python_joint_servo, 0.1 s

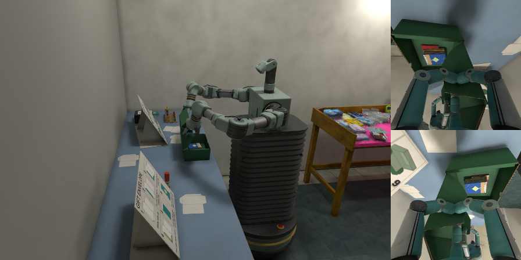R joints 80 43 -64 107 -121 96 75, 532 -124 176, 24 44 -86, -76 64 12, 2, tips 0 -9 129, 7 1 128, -9 8 133. L joints 96 40 -86 104 -106 78 80, 540 87 178, 21 -45 -87, 80 59 -11, 2, tips 0 8 129, 6 -1 129, -10 -7 134. Torso joints 256. Base. Camera 710 1680 896, -12 -91 -40, -99 13 0
right.servo_j([1.398, 0.751, -1.111, 1.875, -2.111, 1.681, 1.305])
right.gripper.move(0.002)
right.move_thumb(0.000, -0.009, 0.129)
right.move_index(0.007, 0.001, 0.128)
right.move_middle(-0.009, 0.008, 0.133)
left.servo_j([1.668, 0.700, -1.502, 1.812, -1.851, 1.363, 1.392])
left.gripper.move(0.002)
left.move_thumb(0.000, 0.008, 0.129)
left.move_index(0.006, -0.001, 0.129)
left.move_middle(-0.010, -0.007, 0.134)
torso.move(0.256)
base.move(0.000, 0.000, 0.000)

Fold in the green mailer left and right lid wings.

right.servo_j([1.414, 0.762, -1.136, 1.869, -2.078, 1.653, 1.098])
right.gripper.move(0.000)
right.move_thumb(0.000, 0.000, 0.123)
right.move_index(-0.006, -0.004, 0.118)
right.move_middle(0.008, -0.005, 0.115)
left.servo_j([1.674, 0.701, -1.515, 1.799, -1.823, 1.353, 1.170])
left.gripper.move(0.000)
left.move_thumb(0.000, -0.002, 0.123)
left.move_index(-0.008, 0.004, 0.118)
left.move_middle(0.009, 0.006, 0.116)
base.move(0.000, 0.000, -0.001)
